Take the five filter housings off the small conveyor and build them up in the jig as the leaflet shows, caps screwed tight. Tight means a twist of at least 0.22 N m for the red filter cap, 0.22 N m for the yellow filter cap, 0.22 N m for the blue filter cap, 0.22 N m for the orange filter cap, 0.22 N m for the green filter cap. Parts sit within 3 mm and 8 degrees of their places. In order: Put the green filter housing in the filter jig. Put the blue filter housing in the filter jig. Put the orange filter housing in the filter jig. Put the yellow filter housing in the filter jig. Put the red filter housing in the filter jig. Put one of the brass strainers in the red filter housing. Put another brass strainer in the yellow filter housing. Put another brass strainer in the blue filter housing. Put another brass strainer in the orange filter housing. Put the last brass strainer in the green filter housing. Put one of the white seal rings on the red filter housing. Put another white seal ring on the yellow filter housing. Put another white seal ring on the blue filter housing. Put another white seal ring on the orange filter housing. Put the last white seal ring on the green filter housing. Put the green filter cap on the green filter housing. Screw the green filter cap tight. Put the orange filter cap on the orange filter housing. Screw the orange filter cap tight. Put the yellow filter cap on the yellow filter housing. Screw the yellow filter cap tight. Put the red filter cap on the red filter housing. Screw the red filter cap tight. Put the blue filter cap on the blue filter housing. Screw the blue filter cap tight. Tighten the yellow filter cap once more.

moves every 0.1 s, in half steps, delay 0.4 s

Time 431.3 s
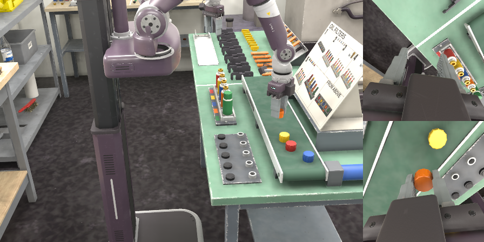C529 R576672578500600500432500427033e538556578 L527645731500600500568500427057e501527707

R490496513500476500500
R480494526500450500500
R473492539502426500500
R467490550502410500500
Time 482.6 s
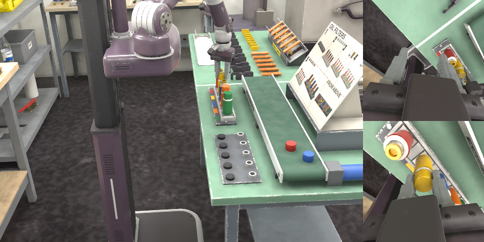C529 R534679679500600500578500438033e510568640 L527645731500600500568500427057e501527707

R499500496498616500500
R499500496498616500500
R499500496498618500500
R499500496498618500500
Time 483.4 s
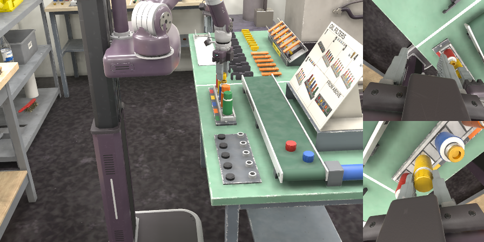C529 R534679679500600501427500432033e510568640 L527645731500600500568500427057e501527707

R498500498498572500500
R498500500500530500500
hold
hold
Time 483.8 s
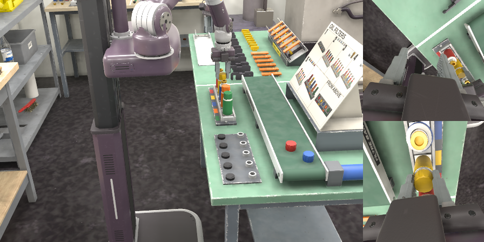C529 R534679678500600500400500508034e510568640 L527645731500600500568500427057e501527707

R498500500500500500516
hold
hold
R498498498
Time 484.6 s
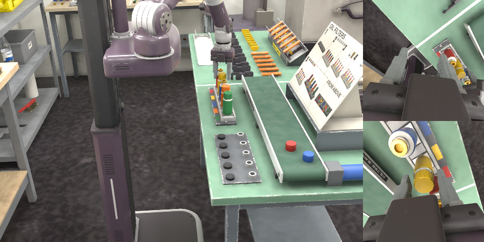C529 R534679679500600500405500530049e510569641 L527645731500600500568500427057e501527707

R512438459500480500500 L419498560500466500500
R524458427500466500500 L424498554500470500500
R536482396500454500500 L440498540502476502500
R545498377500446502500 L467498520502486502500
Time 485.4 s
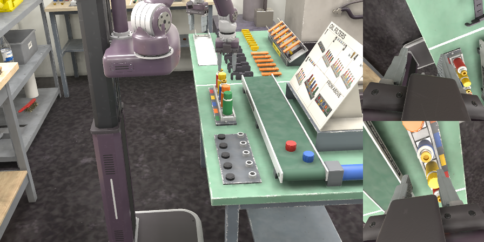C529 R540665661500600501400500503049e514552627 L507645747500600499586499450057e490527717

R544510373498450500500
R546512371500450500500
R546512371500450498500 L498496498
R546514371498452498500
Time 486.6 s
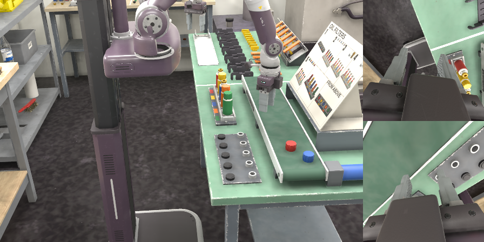C529 R570673582500600501453501412049e536556578 L507645747500600500587500450057e490527717

R527510417498462498500
R517504452496478497500
hold
hold
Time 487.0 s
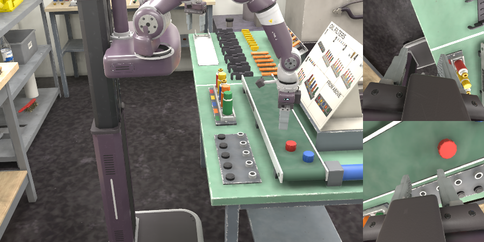C529 R580676554499600501494501400049e539564563 L507645747500600500587500450057e490527717

hold
hold
R498500498
hold
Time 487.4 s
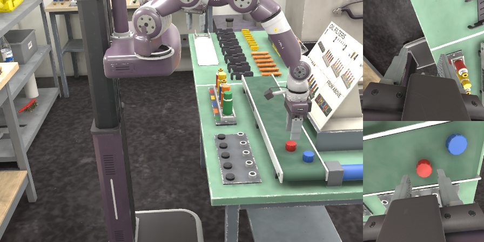C529 R582677548500600500504500400049e539566560 L507645747500600500587500450057e490527717

R498500498
hold
hold
R496516497
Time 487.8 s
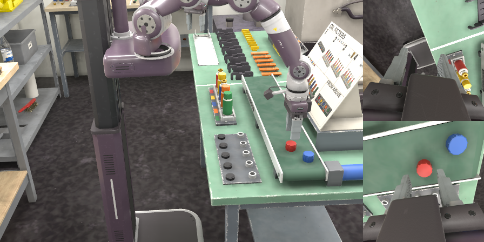C529 R582677548500600500504500400049e539566560 L507645747500600500587500450057e490527717

R496532497
R496546497
R496548497
R496540499
R498524500
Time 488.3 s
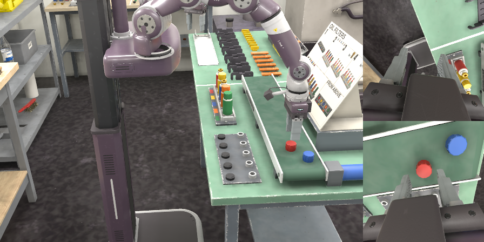C529 R582679548500600500504499400049e540569559 L507645747500600500587500450057e490527717

R496510499
hold
hold
hold
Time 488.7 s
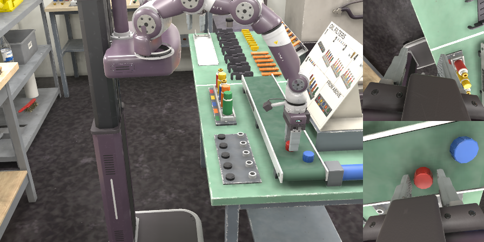C529 R582688547500600500504500400049e541576559 L507645747500600500587500450057e490527717

R500500500502500500460
R500500500502500500460
R498498498500500500460
hold
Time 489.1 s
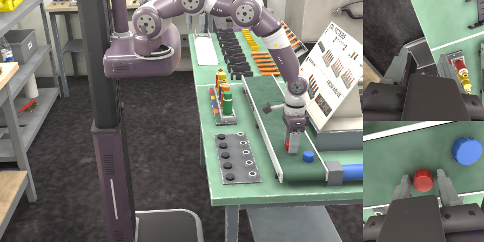C529 R582689547500600500504500400049e541576559 L507645747500600500587500450057e490527717

R498488500
R498472500
R498450500
R498434500
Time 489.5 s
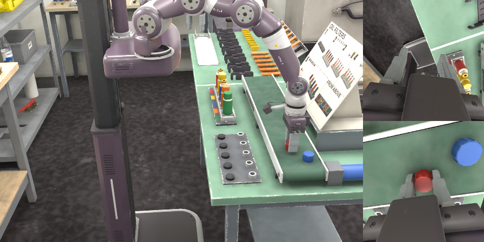C529 R582689547500600500504500400033e541576559 L507645747500600500587500450057e490527717

R498432500
R498442500
R498460498
R500480498
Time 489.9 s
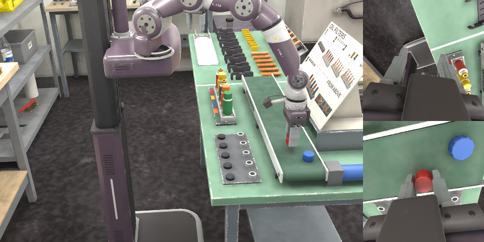C529 R582680547500600500504500400033e540568559 L507645747500600500587500450057e490527717

hold
hold
hold
hold
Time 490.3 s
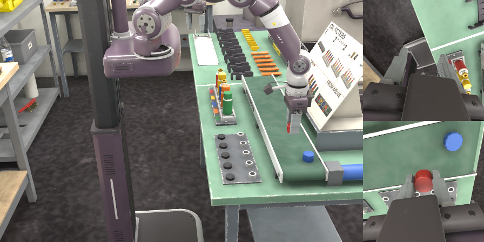C529 R582672547500600500504500400033e538562560 L507645747500600500587500450057e490527717

hold
R496498499
hold
R498498500
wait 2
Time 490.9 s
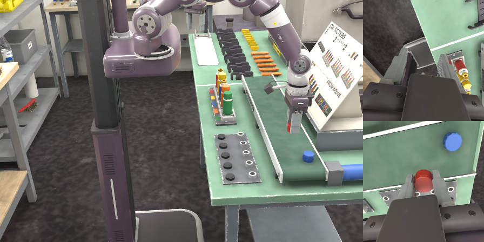C529 R582672547500600500504500400033e538562560 L507645747500600500587500450057e490527717

R488496529500480500500
R478492562500456500500
R465490592500432500500
R459490611502416500500
R455490623502408500500
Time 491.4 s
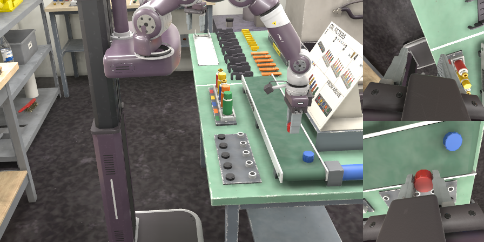C529 R581672549500600500509500400033e538561561 L507645747500600500587500450057e490527717

R455490625502404502500
R455490623502400502500
R455492623504400503500
R457492623504400501500
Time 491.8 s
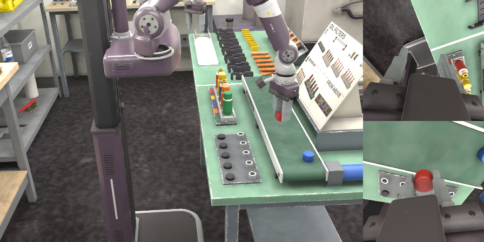C529 R574670572501600499561499421033e536554575 L507645747500600500587500450057e490527717

R455490623502398500500
R455490623502396500500
R457490623504398503500
R457490623504398503500
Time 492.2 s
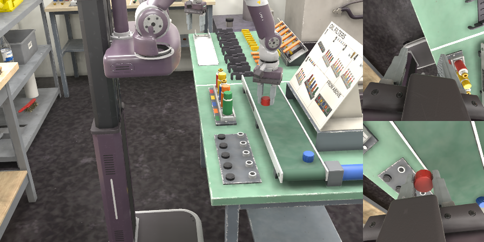C529 R565668599500600499598500482033e532550592 L507645747500600500587500450057e490527717

R457490623504400503500
R457492623502400500500
R457492623502402500500
R457490625504402501500
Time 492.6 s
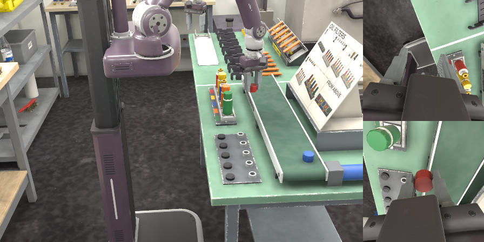C529 R556666625500600499584500554033e525549609 L507645747500600500587500450057e490527717

R457490625504404503500
R457492623502406502500
R457492623502410502500
R457490623504412501500
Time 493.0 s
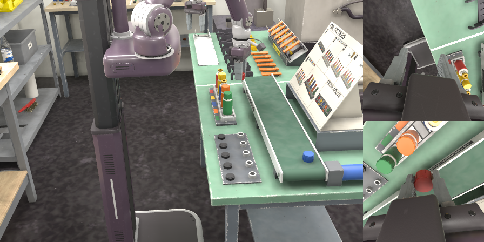C529 R548665652500600499528501596033e517551624 L507645747500600500587500450057e490527717

R460490620504416501500
R464492602504428501500
R471494577502446500500
R484496542502470500500
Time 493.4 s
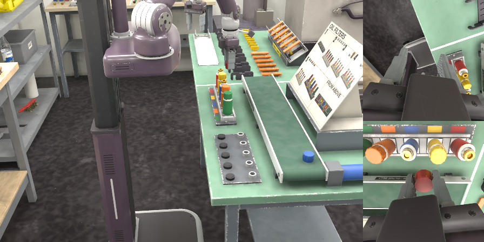C529 R539663678500600499463501593033e510558637 L507645747500600500587500450057e490527717

R494498513
hold
hold
hold
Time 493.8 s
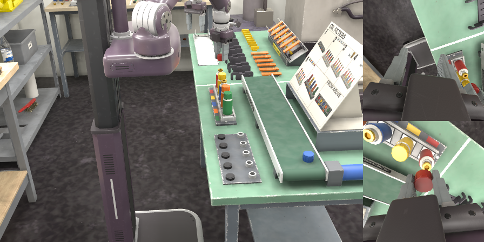C529 R533662695500600499429501571033e506566644 L507645747500600500587500450057e490527717

hold
R498510500
R498524498
R497542495
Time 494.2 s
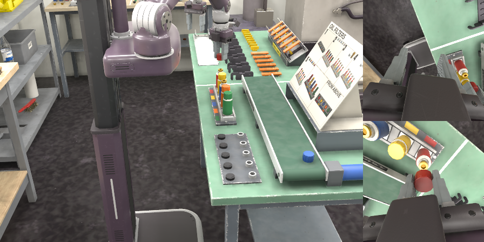C529 R534662695500600500429500570033e506566644 L507645747500600500587500450057e490527717

R497552495
R496550497
R498540498
R498528498
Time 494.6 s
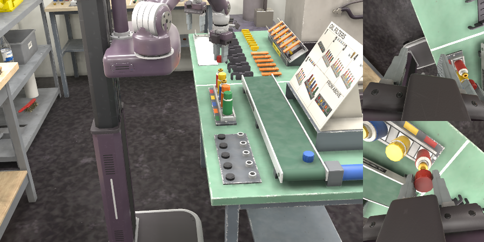C529 R533667695500600500429500570033e506570645 L507645747500600500587500450057e490527717

R498518498502508500500
R498510498500548500500
R498504498500592500500
R498504498500616498500
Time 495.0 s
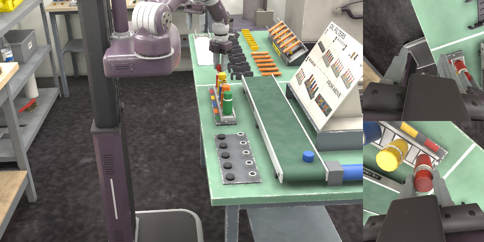C529 R533677695500600500429500570033e507577646 L507645747500600500587500450057e490527717

R498504498498622500500
R498504498498622500500
R498504498498622500500
R498504498500622498500
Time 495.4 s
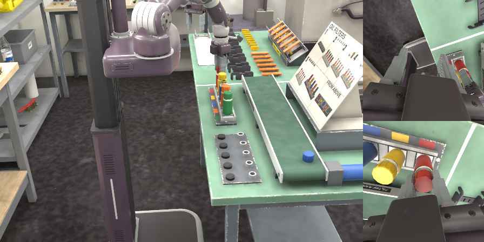C529 R533677695500600500477500597033e507578646 L507645747500600500587500450057e490527717

R498504498500622498500
R500504498500620500500
R500504498498620500500
R500504498498622500500
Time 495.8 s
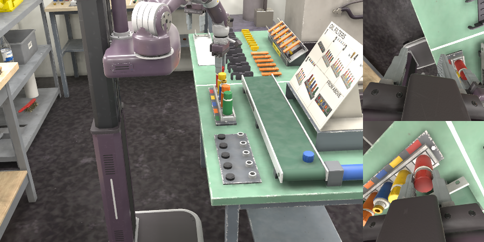C529 R533677695500600500561500580033e507578647 L507645747500600500587500450057e490527717

R499504496500622498500
R499504496500622498500
R501504496500622500500
R501504496500622500500
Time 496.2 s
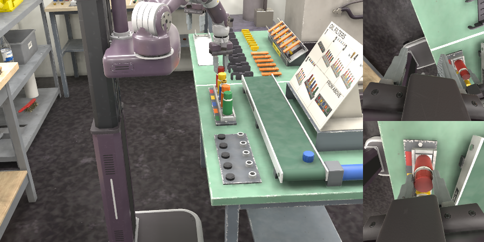C529 R534677695500600500600500493033e507579647 L507645747500600500587500450057e490527717

R499504496498622500500
R499504496498622500500
R499504496500622500500
R499504496500622500500
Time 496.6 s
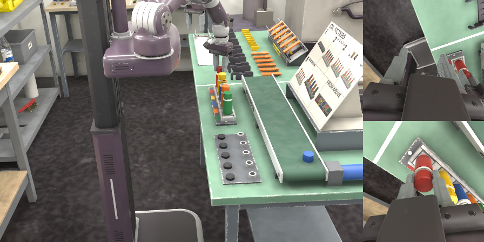C529 R534677695500600501567500425033e507578647 L507645747500600500587500450057e490527717

R499504496500622500500
R499504496498620500500
R499504496498622500500
R497504495498622500500
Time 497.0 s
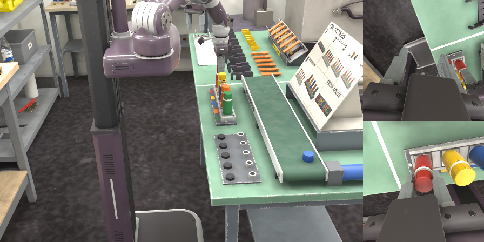C529 R534678695500600500485500401033e507578647 L507645747500600500587500450057e490527717

R497504495500622498500
R497504495500622498500
R499504496500614500500
R499504496498572500500
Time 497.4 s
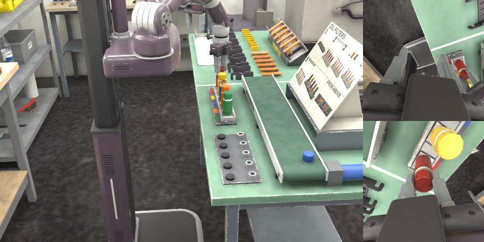C529 R534678695500600500414500449033e507578647 L507645747500600500587500450057e490527717

R499504496498528500500
hold
hold
R499504496500500500516
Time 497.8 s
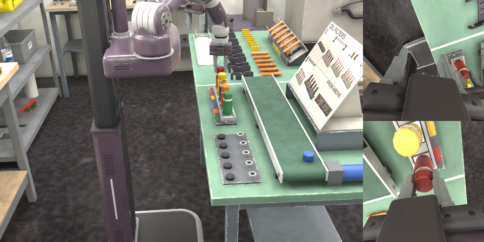C529 R534678695500600500402500520033e507578647 L507645747500600500587500450057e490527717

hold
hold
hold
R496498497500492500500
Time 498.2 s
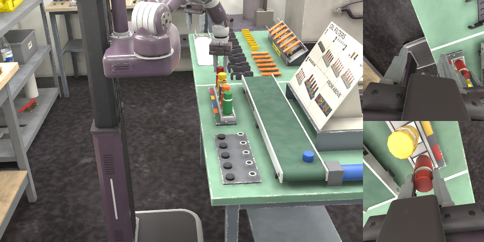C529 R533678695500600500403500523038e507578647 L507645747500600500587500450057e490527717

R496496497500452500500
R498496498500410502500
R498496498500388502500
R498498498502384500500
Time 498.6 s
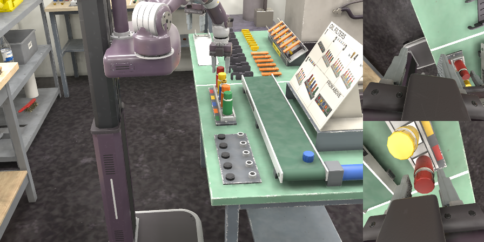C529 R534679695500600500402500521049e507579647 L507645747500600500587500450057e490527717

R498496498502384500500
R498496498500384502500
R498496498500382502500
R498498498502382500500
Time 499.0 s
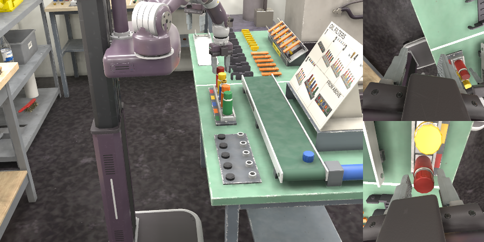C529 R533678695500600500414500449049e507578647 L507645747500600500587500450057e490527717

R498498498502384500500
R498498498500384500500
R498498498500384502500
R498498498500384502500
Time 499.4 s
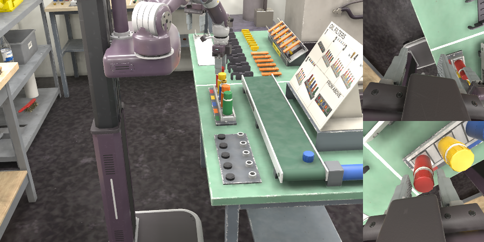C529 R534678695500600500482500402049e507578647 L507645747500600500587500450057e490527717

R498498498500384500500
R498498498500382500500
R498498498502382500500
R498498498502384502500
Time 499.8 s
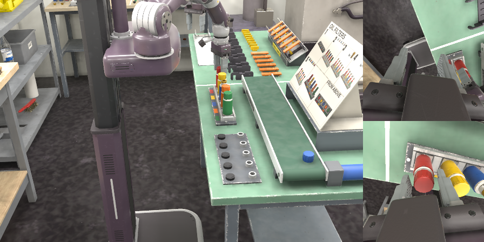C529 R534678695500600500562500422049e507578647 L507645747500600500587500450057e490527717

R498498498500384500500
R498498498500384500500
R496498497500384500500
R498498498502384500500
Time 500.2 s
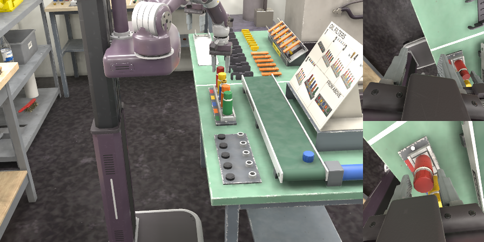C529 R534678695500600500600500496049e507578646 L507645747500600500587500450057e490527717

R499498496502382500500
R499498496500390500460
R498498498500430500460
R498498500500474500463
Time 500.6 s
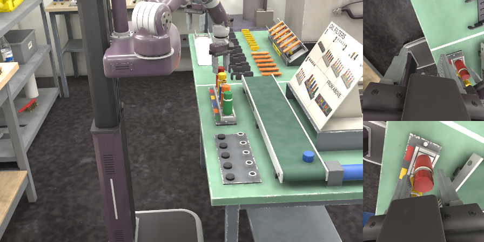C529 R534678695500600500569500573049e507578647 L507645747500600500587500450057e490527717

hold
R496498497500510500500
R496498497500548500500
R498498498500590500500
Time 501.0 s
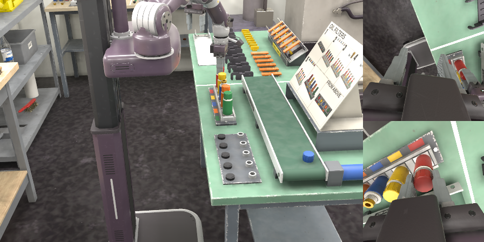C529 R534678695500600500522500597033e507578647 L507645747500600500587500450057e490527717

R498500498500612498500
R498500498500618498500
R498500498500618498500
R498500498500616500500
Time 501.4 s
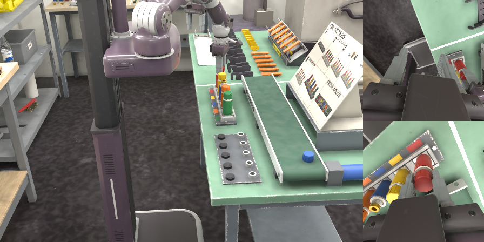C529 R534678695500600500553500585033e507578647 L507645747500600500587500450057e490527717

R498500498500616500500
R498500498498618498500
R500500498498616498500
R500500498498616498500
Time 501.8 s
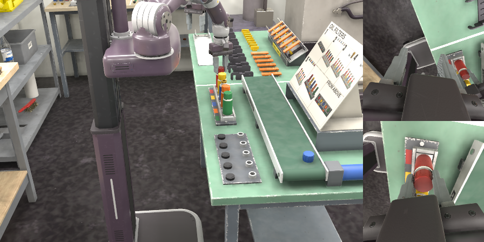C529 R533678695500600500599500515033e507578647 L507645747500600500587500450057e490527717

R500500498500616498500
R498500498500618498500
R499500496500618498500
R499500496498616500500
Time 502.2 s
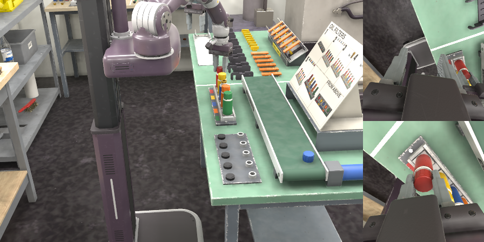C529 R533678695500600500576500435033e507579647 L507645747500600500587500450057e490527717

R499500496498616500500
R499500496498618500500
R499500496498618500500
R499500496498616500500
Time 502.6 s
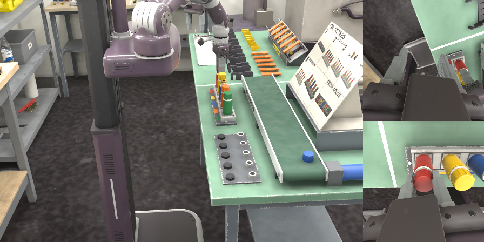C529 R534678695500600500490500400033e507578647 L507645747500600500587500450057e490527717

R499500496498616500500
R497500495498616500500
R497500495498616500500
R497500495498610500500
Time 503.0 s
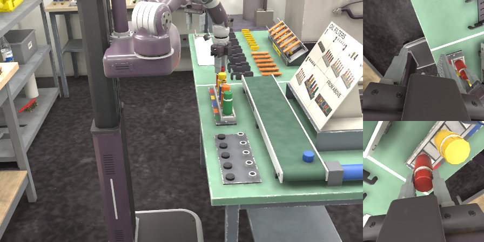C529 R534678695500600501425500434033e507578647 L507645747500600500587500450057e490527717

R497500495498570500500
R496500497498526500500
hold
R498500498500500502500
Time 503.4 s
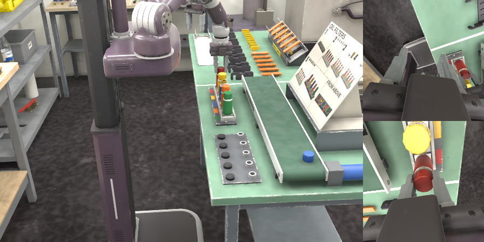C529 R534678695500600500402500518033e507578647 L507645747500600500587500450057e490527717

hold
hold
R496500497500500500516
hold
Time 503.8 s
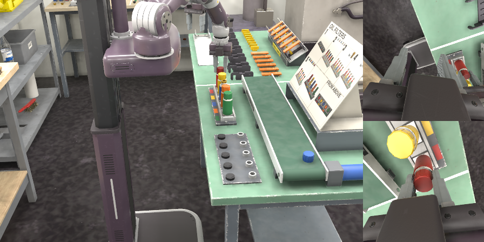C529 R534678695500600500403500523033e507579647 L507645747500600500587500450057e490527717

hold
hold
R498498498500492500500
R498498498500452500500
